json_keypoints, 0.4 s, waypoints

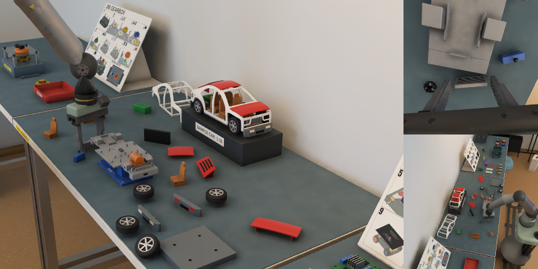R 437 45 28, 0 0 -100, -96 -28 0, 66. Base. Camera -83 -1351 671, 50 77 -39, 84 -54 0
{"arm": {"points": [436.8, 44.5, 147.9, 478.1, 56.9, 28.0, 395.8, 32.8, 27.8]}, "base": [0.0, 0.0, 0.000]}

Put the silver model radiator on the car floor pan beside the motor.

{"arm": {"points": [436.8, 44.5, 148.1, 466.2, 53.3, 28.1, 407.9, 36.2, 28.0]}, "base": [0.0, -0.3, 0.000]}
